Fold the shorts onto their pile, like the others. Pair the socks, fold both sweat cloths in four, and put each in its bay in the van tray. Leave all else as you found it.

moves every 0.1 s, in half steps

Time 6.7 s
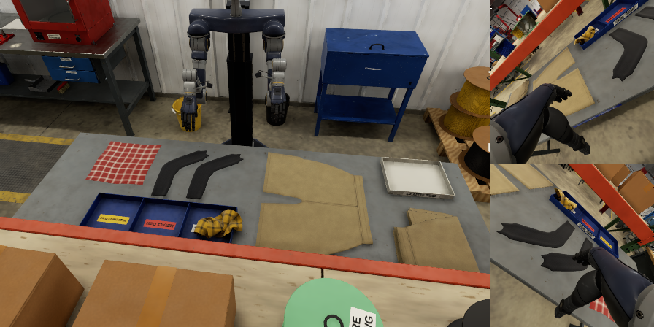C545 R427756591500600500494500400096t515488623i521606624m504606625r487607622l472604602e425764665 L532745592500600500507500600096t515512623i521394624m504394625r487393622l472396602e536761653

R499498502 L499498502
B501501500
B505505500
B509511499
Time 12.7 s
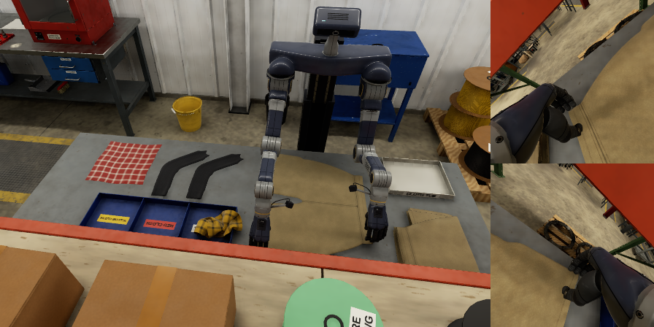C545 R513786423500600501486501401037t515522624i521573625m504574625r488576622l472577609e524743525 L620786436500600500514499599039t515480624i521426626m504426625r488425622l472423609e637763533

R500528500 L502528499i500499500
R501514502 L502514501
hold
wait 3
R499498504
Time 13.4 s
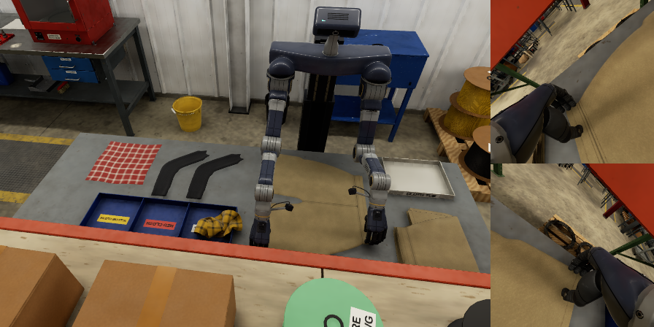C545 R513789422500600500486500401040t515520624i521574626m504575625r488576622l472577609e524743526 L621789435500600500514500599040t514481625i521426625m504426626r488425622l472423609e637763534

R500498506 L499496504
hold
hold
hold
L502500501
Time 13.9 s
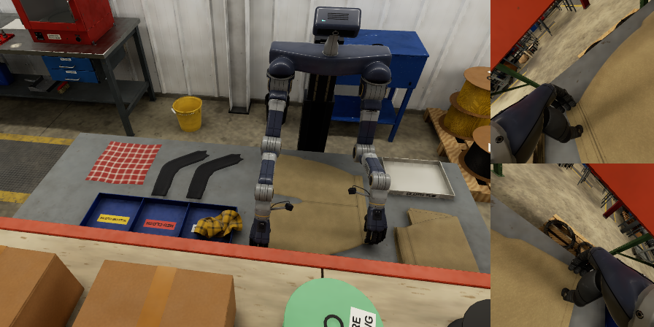C545 R513789423500600500486500401040t515520624i521574626m504575625r488576622l472577609e524744526 L620789436500600500514500599040t514481625i521426625m504426626r488425622l472423609e637763534

R499502502 L502504501
R499506502 L501506502
R501508502 L499510502
R501510502500498500500 L499510502
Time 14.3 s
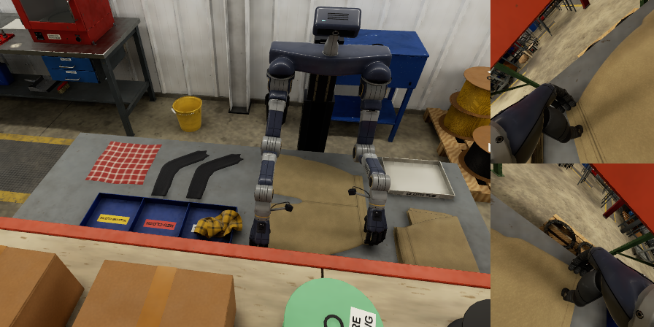C545 R513790423500600500486500401040t515520624i521574626m504575625r488576622l472577609e524744526 L621790435500600500514500599040t514481625i521426625m504426626r488425622l472423609e637763534

R501510502 L499508502
R499506504 L501506502
R501508504 L501508502
Lt501500499m500499499
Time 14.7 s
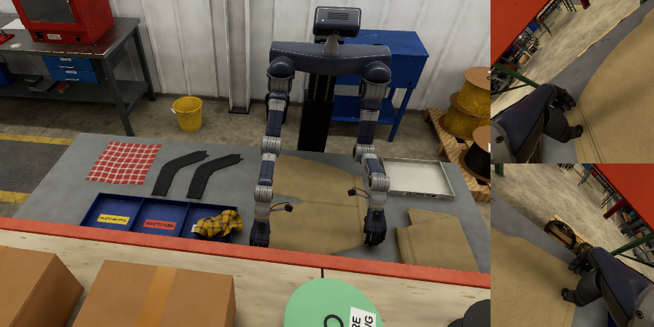C545 R513791423500600500487500401040t515519624i521574626m504574625r488576622l472577609e524743526 L621791435500600500514500599040t514481625i521426625m504426626r488425622l472423609e637763534

hold
R499510502t500503500i500498500m500497501r500497500l500497500 Lt501497500i500503500m500503500r500503500l500503500
R501510504t501509499i500495499m500499500r500493500l500494500 L501508504t501490499i500505499m500503500r500506500l500506500
R500510508t502519496i500490498m500496499l500494500 Lt502478495i500511498m500506499
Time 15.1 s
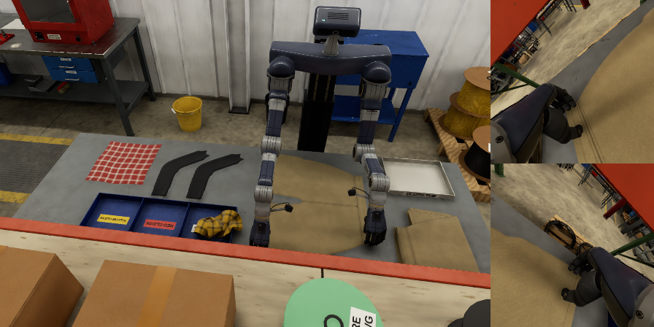C545 R513791423500600500487500401037t515521624i521572625m504573625r488573622l472574609e524743526 L621791436500600500514500599037t515479624i521428625m504428625r488428622l472426609e637764535

R500510508t503532490i500483496m500492498r500495500l500495500 L500508506t504465488i499517495m500509497r500504500l500504500
R500508506t504536485i499480494m500489497r500497500l500497500 L500506506t504463484i499520494m500511497r500503500l500503500
R502506509t503528487i499483495m500490498r500496500l500496500 L502504507t503474488i499517495m500510498r500505500l500505500
Rt502518491i499485494m500492498r500495500l500495500 L502504507m500507499r500505500l500505500
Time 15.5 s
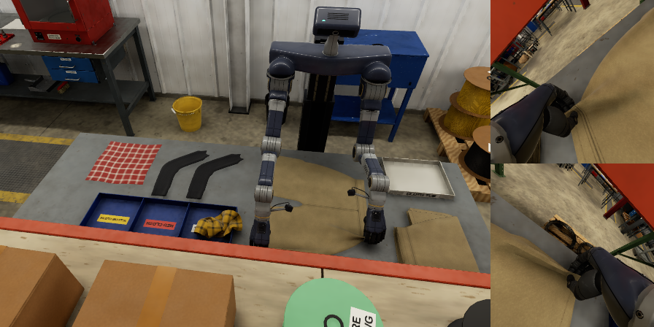C545 R513792423500600500487500401000t517547617i520561623m504564623r488566622l472569609e524745527 L620792436500600500514500599001t518454618i520437623m504437622r488433622l472431609e637764535

R499506510t502517492i500484495m500493499r500495500l500494500 L502506507t502481491i500517495m500507499r500506500l500505500
Rt502518491i500482494m500493498r500495500l500495500 L502508507t502480490i500519494m500508498r500505500l500505500
R500508508t502519490i500481494m501492498r500496500l500496500 L504508509t502479489i500520493m501509498r500504500l500504500
R502510509t502521489i499479493m501491497r500496500l500497500 Lt502478487i500521492m501510497r500504500l501504500
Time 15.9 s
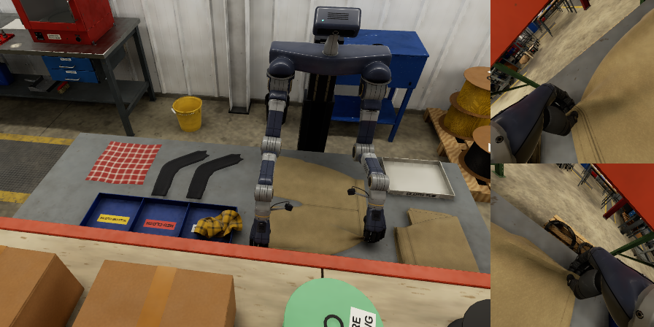C545 R513792424500600499487499401000t518548618i521562624m504562624r488561622l472563610e524745527 L620792437500600499514501599000t518453619i520437624m504439623r488439622l472437610e637764536

R501510511t502522488i499478492m501490497r500497500l500497500 L502510509t502477487i500522492l501503500
R501510511t502523487i499478491m500490496r500497500 L502510509t502476486m500510496r500502500
R501512511t503524486i499477491m500489496l501498500 L502510509i498522491r500502500l500502500
Rr500498500l501498500 L502510509t502475485i498523491m500511496r500502500l500502500
